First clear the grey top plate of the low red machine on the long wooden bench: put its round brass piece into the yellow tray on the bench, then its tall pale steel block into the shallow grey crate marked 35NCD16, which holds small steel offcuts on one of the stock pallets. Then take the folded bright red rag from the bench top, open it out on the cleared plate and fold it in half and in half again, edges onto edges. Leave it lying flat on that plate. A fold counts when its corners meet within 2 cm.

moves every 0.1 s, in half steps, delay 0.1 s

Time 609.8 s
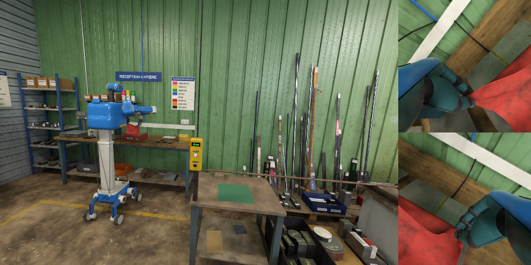C510 R265607910475596491511512599000t515541623i521554625m504552624e340535840 L213598917488599490490489401000t515459625i524450626m505453626e137556866

R501510510 L500510513497500499500
hold
L499496496500500500500
hold
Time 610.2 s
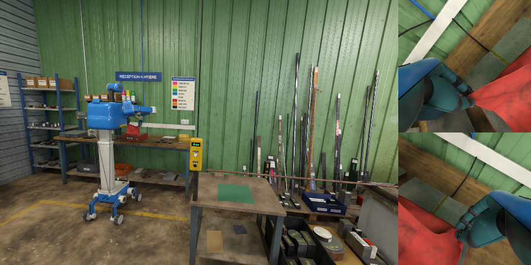C510 R266609912475596490511513599000t515541623i521554625m504552624e338537842 L213600919488599488491487401000t515459625i524450626m505453626e138557866

hold
L499498498
hold
hold
hold
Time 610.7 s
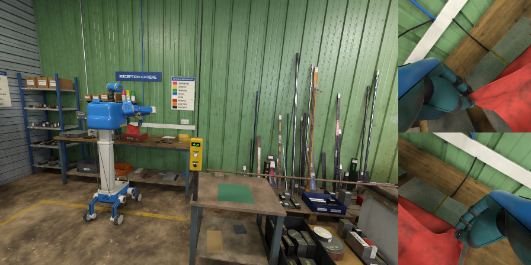C510 R266609912475596490511513599000t515541623i521554625m504552624e338537841 L213600919488599489491488401000t515459625i524450626m505453626e138557866

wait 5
R499498498
L499496498
hold
hold
hold
R500506506498500501500 L500506506
R501514516 L501516516498500501500
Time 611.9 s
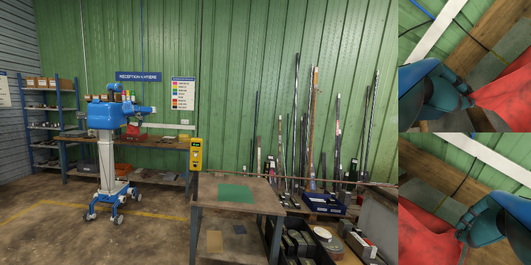C510 R266609912475596490511513599000t515541623i521554625m504552624e338537841 L213600919488599489491488401000t515459625i524450626m505453626e138557866

R502520520496500499500 L503522522496500501500
R502520520 L504522524496500499500
R502520520497500499500 L503522522
R502520518497500499500 L502520520498500501500
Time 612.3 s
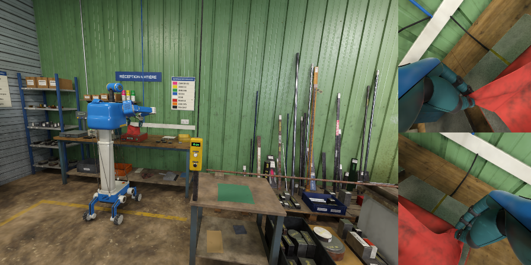C510 R266613916475596488511515598000t515541623i521554625m504552624e336539844 L214605923487598486491485402000t515459625i524450626m505453626e141558867

R504518518497500499500 L502520518498500501500
R502518518497500499500 L502520518497500499500
R502518520497500499500 L502522520497500499500
R502520520497500499500 L502522520497500499500
